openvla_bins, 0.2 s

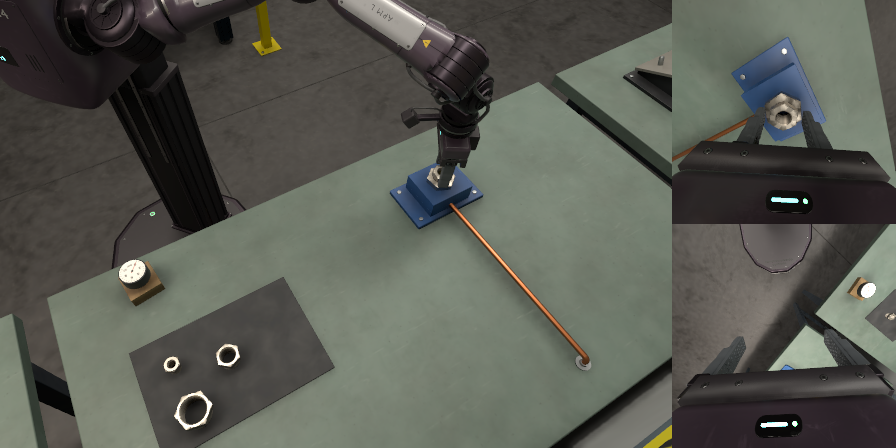R -638 -146 636, 0 56 83, 94 29 -20, 110. L 216 -108 927, 0 55 83, 7 -83 55, 51. Base. Camera 1642, 0 -56 -83

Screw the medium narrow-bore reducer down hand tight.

128 128 128 128 128 128 255 128 128 128 128 126 124 117 128 128 128
